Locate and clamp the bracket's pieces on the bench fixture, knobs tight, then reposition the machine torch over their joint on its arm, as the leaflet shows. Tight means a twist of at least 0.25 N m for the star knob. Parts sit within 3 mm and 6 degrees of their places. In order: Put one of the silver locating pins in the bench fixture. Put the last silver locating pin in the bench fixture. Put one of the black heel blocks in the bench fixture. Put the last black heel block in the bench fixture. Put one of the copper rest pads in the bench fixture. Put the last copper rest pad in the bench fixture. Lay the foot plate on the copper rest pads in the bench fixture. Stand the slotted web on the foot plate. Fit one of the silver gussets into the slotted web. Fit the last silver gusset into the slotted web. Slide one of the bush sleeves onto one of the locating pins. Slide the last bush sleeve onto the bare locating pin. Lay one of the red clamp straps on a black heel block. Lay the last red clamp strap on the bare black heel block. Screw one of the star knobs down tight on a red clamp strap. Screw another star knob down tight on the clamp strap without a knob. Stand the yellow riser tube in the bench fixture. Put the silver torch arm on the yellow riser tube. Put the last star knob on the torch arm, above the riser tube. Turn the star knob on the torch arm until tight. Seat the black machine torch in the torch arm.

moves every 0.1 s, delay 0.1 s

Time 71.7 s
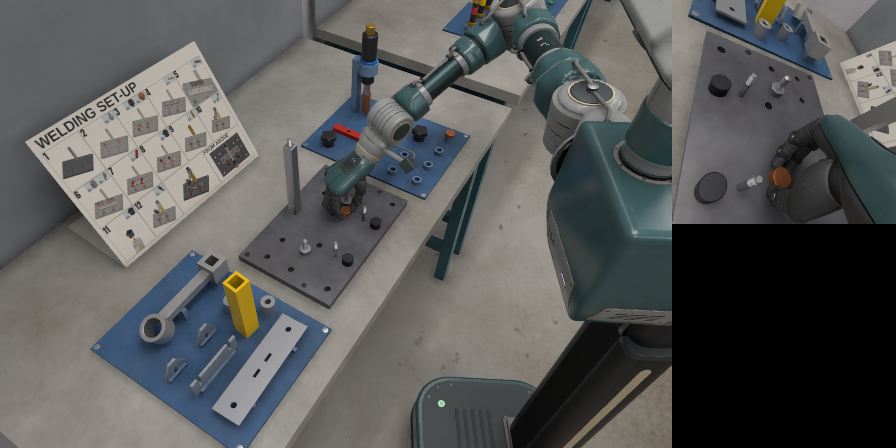C549 R506710441500600500411500454016t516530624i524560625m506562625r490543556l478541551e590624489

Rt501517495i499492498m500489496
R501499499t501520493i498492497m499489495
hold
Rt501519494
Ri499491497
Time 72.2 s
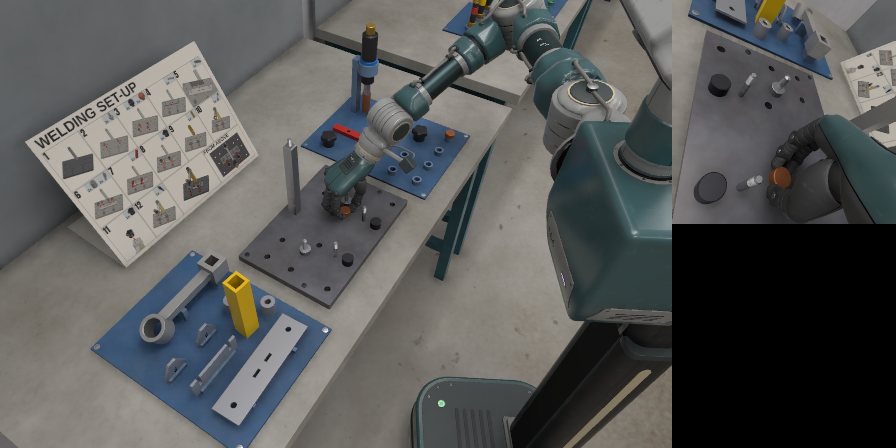C549 R506710441500600500411500454015t516531624i523560625m505562625r490543556l478541551e590624489

hold
hold
R501500499t500515495i498493498m500491496
R502500499t500506499i499498500m500496499
Rt500499500i500501500m500501500
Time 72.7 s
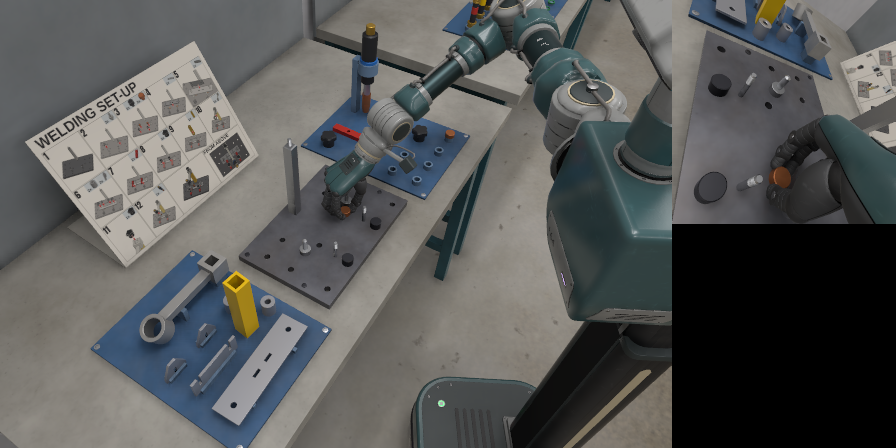C549 R506710441500600500411500454015t516531624i524560625m505562625r490543556l478541551e590624489

Rt500499500i500501500m500501500
Rt500498500i500502500m500502500
R501500499t500498500i500502500m500502500
Rt500495500i500506500m500505500r500500501l500500501
Rt500488500i500514500m500512500r500500503l500499503
